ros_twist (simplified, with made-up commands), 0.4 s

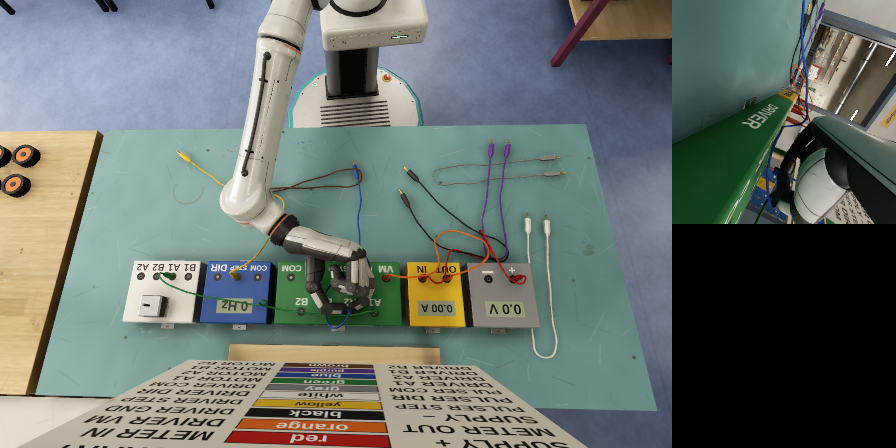R 936 -99 86, 94 16 -29, -17 99 0, 0, tips 25 54 155, 26 77 157, 10 64 89, -15 61 79, -32 60 72. Base. Camera 983 -98 774, -32 -2 -95, 7 100 -5

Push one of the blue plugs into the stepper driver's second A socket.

twist: {linear: {x: 0.000, y: 0.002, z: -0.013}, angular: {x: 0.00, y: 0.00, z: 0.00}}
gripper: {position: 0.000}
thumb: {thumb_x: 0.000, thumb_y: 0.000, thumb_z: 0.000}
index: {index_x: 0.000, index_y: 0.000, index_z: 0.000}
middle: {middle_x: 0.000, middle_y: 0.000, middle_z: 0.000}
ring: {ring_x: 0.000, ring_y: 0.000, ring_z: 0.000}
little: {little_x: 0.000, little_y: 0.000, little_z: 0.000}
cmd_vel: {linear: {x: 0.000, y: 0.000}, angular: {z: 0.000}}
